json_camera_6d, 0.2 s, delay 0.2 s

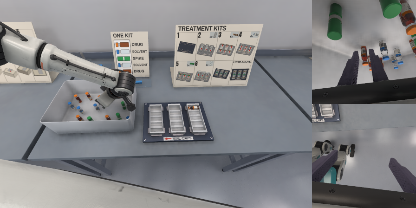R 362 35 182, 0 61 79, 98 14 -11, 128. L -260 -22 590, -62 16 77, -48 69 -54, 25. Base. Head 10 52. Camera 488, 0 -61 -79
{"right": {"position": [0.362, 0.035, 0.182], "rotation": [0.174, -0.777, 0.604, 0.985, 0.137, -0.107], "gripper": 0.128}, "left": {"position": [-0.260, -0.022, 0.590], "rotation": [0.620, 0.702, 0.351, -0.480, 0.693, -0.538], "gripper": 0.025}, "base": [0.000, 0.000, 0.000], "head": [0.175, 0.910]}

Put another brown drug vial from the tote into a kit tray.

{"right": {"position": [0.362, 0.035, 0.182], "rotation": [0.174, -0.777, 0.605, 0.985, 0.137, -0.107], "gripper": 0.128}, "left": {"position": [-0.260, -0.020, 0.590], "rotation": [0.620, 0.703, 0.349, -0.482, 0.692, -0.538], "gripper": 0.009}, "base": [0.000, 0.000, -0.001], "head": [0.175, 0.910]}
